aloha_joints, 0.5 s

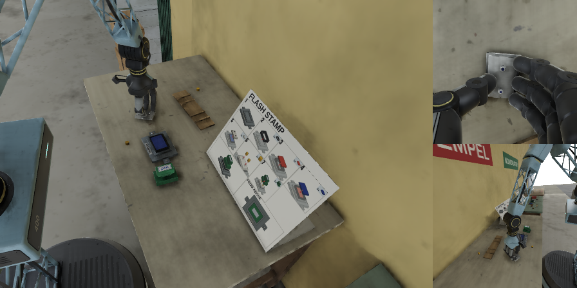R joints -49 46 5 109 -9 26 -8, 437 502 837, 0 0 -100, 35 94 0, 20, tips 0 -24 177, 30 19 178, 0 19 178, -30 18 179. Torso joints 555. Base. Camera 423 -394 1616, 24 62 -75, 96 -28 8
[-0.852, 0.804, 0.096, 1.894, -0.166, 0.449, -0.144, 0.13, 0.000, -0.024, 0.177, 0.030, 0.019, 0.178, 0.000, 0.019, 0.178, -0.030, 0.018, 0.179, 0.555, 0.000, 0.000, 0.000]

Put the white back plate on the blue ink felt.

[-0.842, 0.717, 0.075, 1.938, -0.104, 0.493, -0.056, 0.00, 0.000, -0.009, 0.172, 0.030, 0.011, 0.176, 0.000, 0.011, 0.176, -0.030, 0.010, 0.176, 0.555, 0.000, 0.000, 0.000]
